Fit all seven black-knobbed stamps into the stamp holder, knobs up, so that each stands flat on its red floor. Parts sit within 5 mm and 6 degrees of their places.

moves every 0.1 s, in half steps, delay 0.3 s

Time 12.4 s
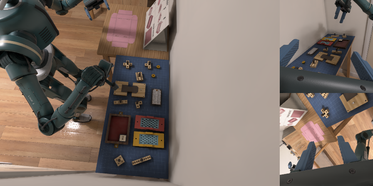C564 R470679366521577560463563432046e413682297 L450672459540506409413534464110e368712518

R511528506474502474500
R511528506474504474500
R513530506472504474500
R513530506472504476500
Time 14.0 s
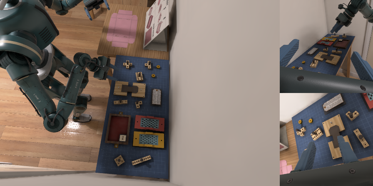C564 R478698371569572509485526405046e416688303 L450672458540506409413535464110e368712518

R516528510474502476500
R511524506477502479500
R509516505481502483500
R505508503
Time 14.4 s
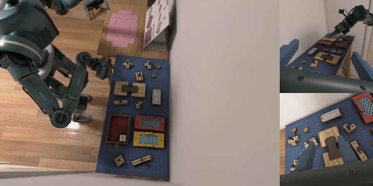C564 R482705373580559493485509402046e418693309 L450672459540506409413534464110e368712518

hold
R500502500500500500500
hold
hold
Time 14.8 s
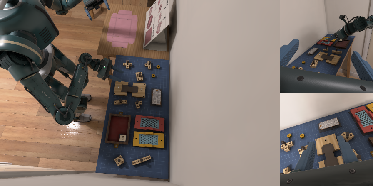C564 R483708374585550486484500401046e418695311 L450672459540506409413534464110e368712518

R515512516500498502500
R530526534501496504500
R547540555501492506500
R555550568501488508500
